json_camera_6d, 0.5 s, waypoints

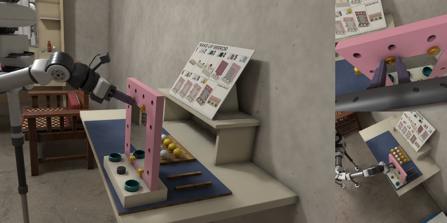R -120 -35 886, 78 39 50, 41 29 -86, 21. Base. Camera 501, 7 -96 -28
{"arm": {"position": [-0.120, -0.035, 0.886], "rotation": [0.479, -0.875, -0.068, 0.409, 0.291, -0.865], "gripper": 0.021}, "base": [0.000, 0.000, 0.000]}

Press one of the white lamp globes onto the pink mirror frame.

{"arm": {"position": [-0.120, -0.034, 0.886], "rotation": [0.484, -0.873, -0.063, 0.409, 0.289, -0.866], "gripper": 0.036}, "base": [0.000, 0.000, 0.000]}
